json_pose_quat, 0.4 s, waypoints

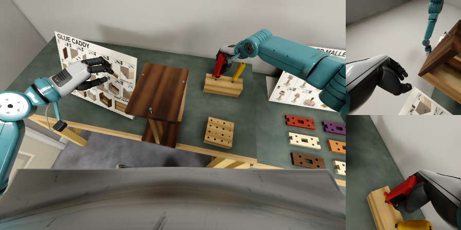R 628 -230 959, 1 0 -100, 96 30 0, 36, tips 15 21 124, 21 72 125, 4 72 125. L 422 207 1125, 63 -42 -65, -32 62 -72, 21, tips 15 -29 124, 21 -64 126, 4 -65 125. Base. Head 0 62. Camera 94 0 1479, 47 0 -88, 0 -100 0
{"right": {"position": [0.628, -0.230, 0.959], "rotation": [0.003, 0.593, 0.805, 0.001], "gripper": 0.036, "thumb": [0.015, 0.021, 0.124], "index": [0.021, 0.072, 0.125], "middle": [0.004, 0.072, 0.125]}, "left": {"position": [0.422, 0.207, 1.125], "rotation": [0.257, -0.286, 0.862, -0.330], "gripper": 0.021, "thumb": [0.015, -0.029, 0.124], "index": [0.021, -0.064, 0.126], "middle": [0.004, -0.065, 0.125]}, "base": [0.000, 0.000, 0.000], "head": [0.000, 1.084]}

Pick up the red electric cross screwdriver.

{"right": {"position": [0.628, -0.231, 0.957], "rotation": [0.002, 0.593, 0.805, -0.001], "gripper": 0.021, "thumb": [0.019, 0.057, 0.112], "index": [0.020, 0.048, 0.118], "middle": [0.005, 0.059, 0.121]}, "left": {"position": [0.423, 0.208, 1.125], "thumb": [0.015, -0.028, 0.125]}}
